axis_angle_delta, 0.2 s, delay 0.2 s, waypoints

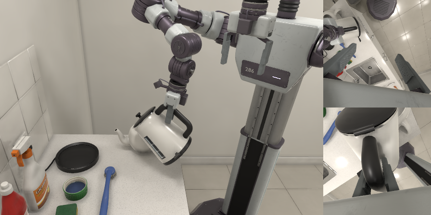R 416 -215 231, 8 -11 -99, -92 -40 -3, 24. L 378 8 513, 0 0 -100, 0 100 0, 104. Camera 1037 280 740, -66 -57 -49, -67 74 5

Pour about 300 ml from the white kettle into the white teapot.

right position: -2.6 0.1 0.6; rotation: 0.34 0.10 -0.94 13.2; gripper: 0.0
left position: -0.1 0.1 0.0; rotation: -0.66 -0.72 0.20 0.1
